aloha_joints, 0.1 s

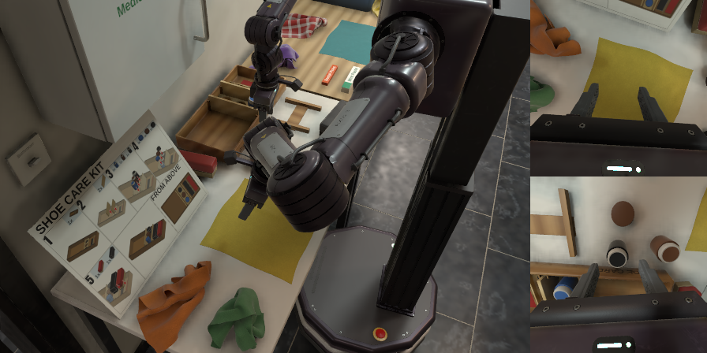R joints 83 24 -114 99 -65 -11 161, 413 -81 872, 1 -1 -100, -4 100 -1, 60. L joints 76 75 -115 130 -45 -43 -45, 353 265 893, 34 4 -94, 10 -99 0, 59. Torso joints 822. Base. Camera 95 929 1781, 20 -64 -74, -95 -30 0
[1.319, 1.306, -2.012, 2.271, -0.777, -0.750, -0.779, 0.54, 1.449, 0.427, -1.985, 1.723, -1.126, -0.192, 2.813, 0.54, 0.822, 0.000, 0.000, 0.000]

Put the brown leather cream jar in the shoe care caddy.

[1.319, 1.303, -2.011, 2.268, -0.779, -0.748, -0.777, 0.54, 1.448, 0.426, -1.985, 1.719, -1.125, -0.190, 2.810, 0.54, 0.822, -0.003, 0.000, 0.100]
